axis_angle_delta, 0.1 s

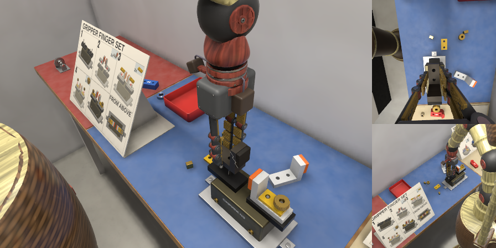R 423 -268 157, 0 0 -100, 96 -27 0, 31. Camera 100 -436 554, 58 47 -66, 57 -82 -9

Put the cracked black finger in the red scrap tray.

position: 0.2 0.0 0.4; rotation: -0.06 0.98 0.17 0.1; gripper: 1.3
